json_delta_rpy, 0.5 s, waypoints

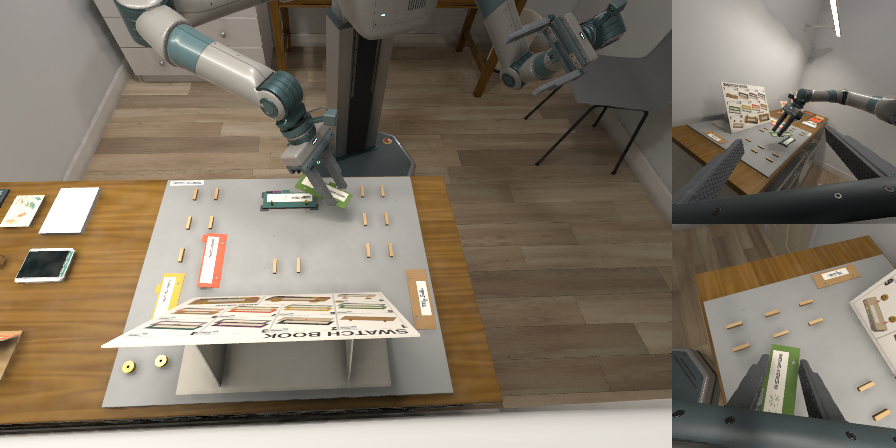R 557 -395 95, 37 31 -87, 64 -77 0, 47. L 512 99 284, 9 -99 -7, -91 -11 39, 128. Base. Camera 981 -592 722, -47 22 -86, 40 92 2

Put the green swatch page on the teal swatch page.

{"right": {"position": {"x": -64.2, "y": -68.2, "z": -32.0}, "rotation": {"roll": 0.3, "pitch": -0.2, "yaw": 29.1}, "grip": 0.32}, "base": {"forward": 0.0, "left": -0.1, "turn_left": 0.0}}
